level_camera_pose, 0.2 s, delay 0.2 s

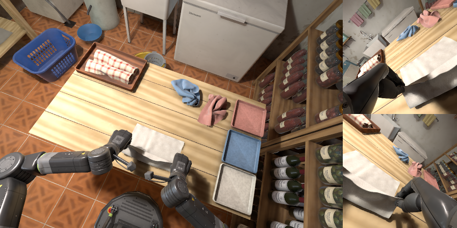R 94 779 77, 2 100 5, 35 -5 93, 0, tips 15 41 125, 23 51 126, 4 50 125, -12 47 122, -28 49 109. L -130 777 167, 1 100 5, -35 5 -94, 0, tips 13 -40 125, 20 -50 125, 4 -48 126, -12 -47 122, -28 -49 109. Base. Camera 858, 9 92 38, 100 -9 0
R523695269502600505535495593000t500500500i500500500m500500500r500500500l500500500 L467694292501600505465505406000t500500500i500500500m500500500r500500500l500500500 B500500500

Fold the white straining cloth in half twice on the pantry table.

R527698277495599490535511593000t502521492i497487495m500495498l500501500 L471698300495599490466489407000t504477491i500512495m501506497
